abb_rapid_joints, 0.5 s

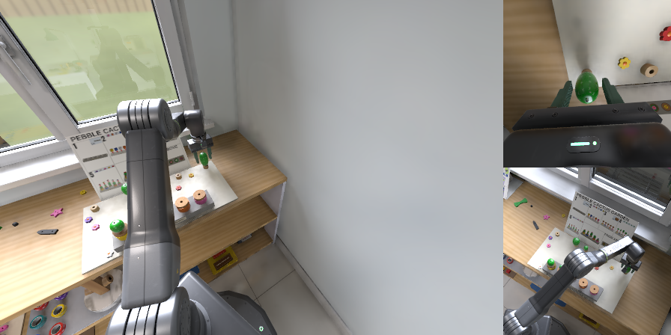R joints 44 64 47 0 70 -22, 510 -521 72, 0 1 -100, 38 93 1, 57. Torso joints 405. Base. Camera -120 -70 702, 43 -59 -69, -81 -59 0
MoveAbsJ [43.8,63.8,46.7,0.3,69.5,-21.9], vmax, fine, tool0;
g_MoveTo 56.8;
Set_torso [405.0];
Set_base [0.0,0.0,0.0];

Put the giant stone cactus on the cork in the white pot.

MoveAbsJ [43.8,63.1,47.0,0.2,69.5,-21.8], vmax, fine, tool0;
g_MoveTo 30.2;
